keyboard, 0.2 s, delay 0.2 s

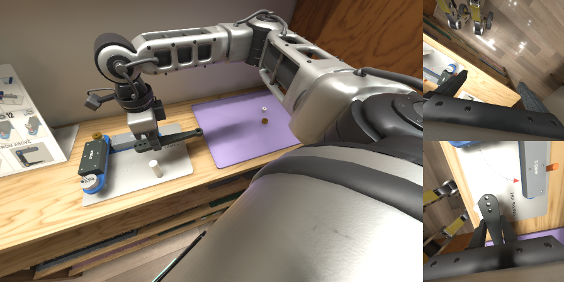R -151 306 257, 0 100 1, -33 0 94, 30. L -404 81 -92, 0 100 0, -74 0 -67, 110. Base. Head -42 50. Camera 435, 0 77 64, 100 0 0

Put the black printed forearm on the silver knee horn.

R> a42 r4 s28 x30
